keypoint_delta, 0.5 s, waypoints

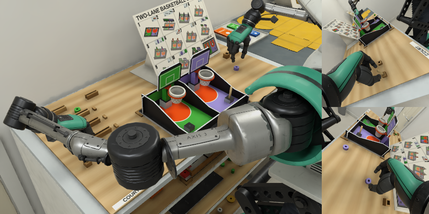R 331 636 1149, 4 100 -6, -83 0 -56, 25, tips 15 19 125, 15 75 126, 6 43 74, -10 40 66, -21 39 59. L -223 628 605, 11 99 0, -69 8 -72, 13, tips 15 -27 124, 15 -67 125, 6 -43 74, -10 -40 66, -21 -39 59. Base. Camera 707, 0 62 78, 100 0 0

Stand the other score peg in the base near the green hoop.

R500500500497500497504500503t500500500i500500500m500500500r500500499l500500500 L500506500504499503497500496t500499500i500500500m500500500r500500499l500500499 B500500500
